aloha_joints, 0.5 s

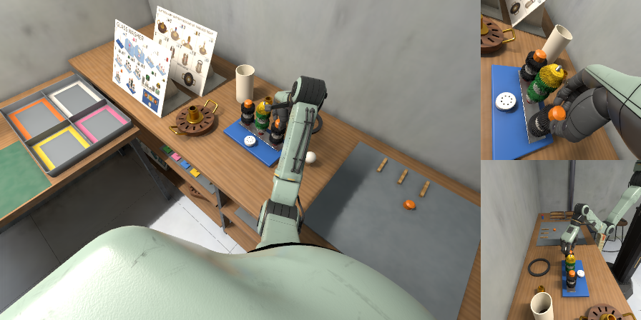R joints -26 32 101 12 -97 -15, 621 333 159, 0 0 -100, 69 72 0, 27, tips 19 33 148, 31 79 150, 8 80 150, -14 48 79. Torso joints 658. Base. Camera 84 48 767, 42 38 -82, 67 -74 0
[-0.460, 0.552, 1.760, 0.204, -1.696, -0.256, 0.23, 0.019, 0.033, 0.148, 0.031, 0.079, 0.150, 0.008, 0.080, 0.150, -0.014, 0.048, 0.079, 0.658, 0.000, 0.000, 0.000]

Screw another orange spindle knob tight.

[-0.655, 0.557, 1.745, -0.413, -1.768, 0.516, 0.06, 0.021, 0.060, 0.141, 0.029, 0.065, 0.146, 0.008, 0.065, 0.145, -0.014, 0.048, 0.073, 0.658, 0.000, 0.000, 0.000]
